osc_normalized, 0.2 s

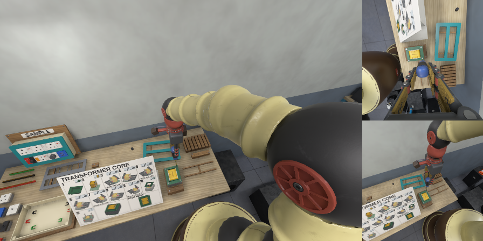R 417 116 1045, 0 0 -100, 100 -5 0, 31. Base. Camera 51 175 1684, 64 -15 -75, -22 -97 0

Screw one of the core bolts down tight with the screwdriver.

[0.000, 0.002, 0.000, -0.001, -0.001, -0.555, 0.61, 0.000, 0.000, 0.000]
